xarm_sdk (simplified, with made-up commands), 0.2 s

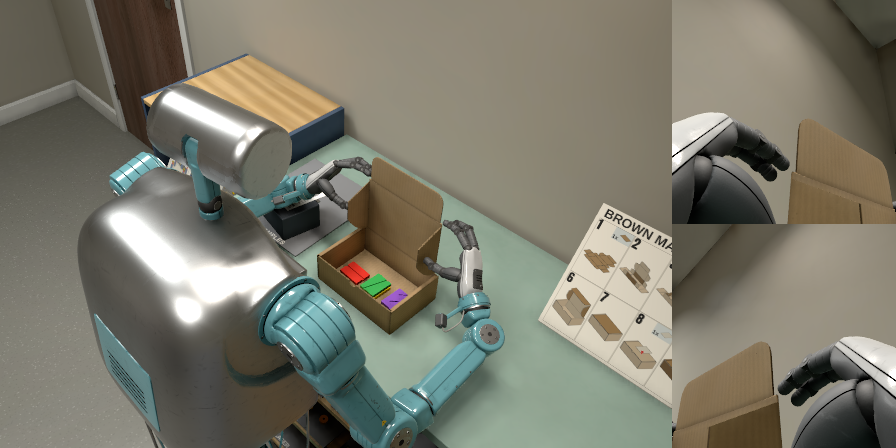R 507 -126 197, 17 98 -11, 61 -2 79, 76, tips 15 1 125, 22 92 126, 4 92 125. L 510 120 197, 16 -98 -10, -61 -2 -79, 76, tips 15 -1 124, 21 -92 126, 5 -93 125. Base. Camera -326 -693 1146, 51 54 -67, 73 -69 0
right.set_servo_cartesian([507.3, -125.7, 196.7, 97.7, -36.9, 165.4])
right.set_gripper_position(672)
right.move_thumb(15.1, 1.0, 124.9)
right.move_index(21.5, 91.6, 125.8)
right.move_middle(3.8, 92.3, 125.5)
left.set_servo_cartesian([509.7, 120.4, 197.3, -97.1, -36.9, -166.5])
left.set_gripper_position(676)
left.move_thumb(14.6, -1.1, 124.3)
left.move_index(21.1, -92.2, 125.5)
left.move_middle(4.5, -92.6, 125.0)
base.move(0.0, 0.0, 0.0)

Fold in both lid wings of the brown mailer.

right.set_servo_cartesian([512.7, -126.1, 193.6, 100.1, -45.1, 162.5])
right.set_gripper_position(667)
right.move_thumb(15.7, 2.0, 125.1)
right.move_index(21.5, 91.8, 125.8)
right.move_middle(3.8, 92.3, 124.7)
left.set_servo_cartesian([515.6, 121.0, 194.3, -100.1, -45.4, -163.5])
left.set_gripper_position(674)
left.move_thumb(15.1, -1.3, 124.4)
left.move_index(21.1, -92.4, 125.5)
left.move_middle(4.3, -92.9, 125.0)
base.move(-0.1, 0.0, 0.0)
